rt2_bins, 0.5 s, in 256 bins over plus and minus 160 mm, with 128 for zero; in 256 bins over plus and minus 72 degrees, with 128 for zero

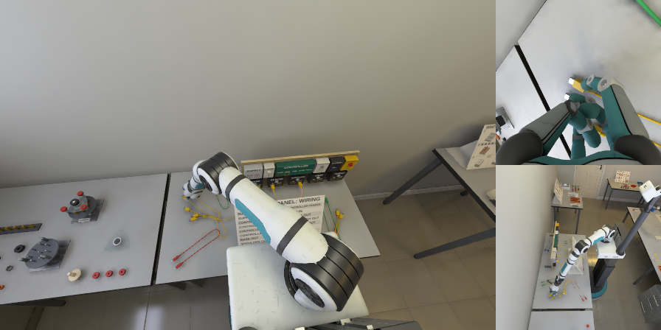R 624 430 840, 37 32 -87, -92 -2 -40, 25, tips 0 32 88, 20 -7 146, -1 -9 125, -12 17 147, 17 5 104. Base. Camera 16 179 1870, 59 -9 -80, -14 -99 0

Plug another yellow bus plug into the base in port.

0 131 130 117 128 129 128 206 128 128 128 128 128 128 128 128 128 128 128 128 128 128 128 128 128 128
